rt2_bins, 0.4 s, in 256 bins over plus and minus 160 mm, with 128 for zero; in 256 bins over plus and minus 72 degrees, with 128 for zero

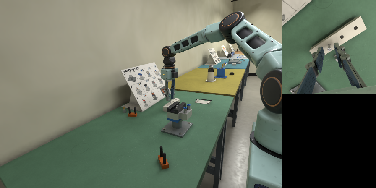R 532 -353 79, 0 1 -100, -33 -94 -1, 30. Base. Camera 115 488 400, 58 -76 -30, -80 -59 -8

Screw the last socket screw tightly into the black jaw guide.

0 128 128 128 128 128 128 253 128 128 128
